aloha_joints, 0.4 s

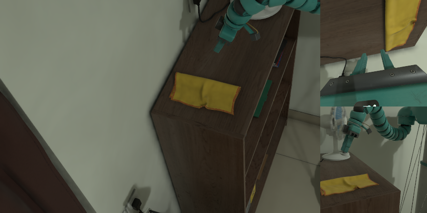R joints -15 34 -12 7 -8 -36 34, 767 188 137, 41 5 -91, -4 100 3, 40. Torso joints 755. Camera 338 1188 1358, 35 -46 -81, -90 -40 -16
[-0.258, 0.599, -0.215, 0.118, -0.140, -0.629, 0.590, 0.36, 0.755]

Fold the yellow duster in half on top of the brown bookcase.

done
